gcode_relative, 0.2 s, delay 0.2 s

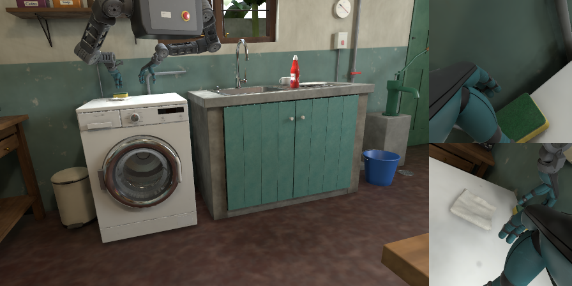R 403 -29 954, 6 4 -100, 78 63 7, 76, tips 15 1 124, 21 92 126, 4 92 125, -12 93 122. L 669 82 928, 0 0 -100, -87 49 0, 90, tips 15 6 124, 21 -100 125, 4 -99 125, -13 -100 121. Base. Camera -1284 661 1023, 78 -56 -28, -59 -80 -5

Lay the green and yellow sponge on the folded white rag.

T1 G91 G1 X0.0 Y0.0 Z0.0 A0.0 B0.0 C0.0 S76.1
T2 G91 G1 X0.0 Y0.4 Z-0.3 A0.0 B0.0 C0.0 S90.3
